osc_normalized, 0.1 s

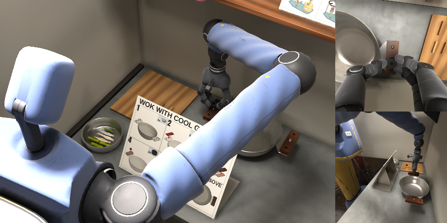R 854 -144 132, 0 0 -100, 10 100 0, 18, tips 0 -22 177, 15 19 178, -15 18 178. Base. Camera -450 -597 1549, 61 31 -73, 44 -90 -1

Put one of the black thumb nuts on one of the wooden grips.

[0.000, 0.000, -0.003, 0.000, 0.000, 0.000, 0.96, 0.000, 0.000, 0.000, 0.000, 0.000, 0.000, 0.000, 0.000, 0.000, 0.000, 0.000, 0.000]
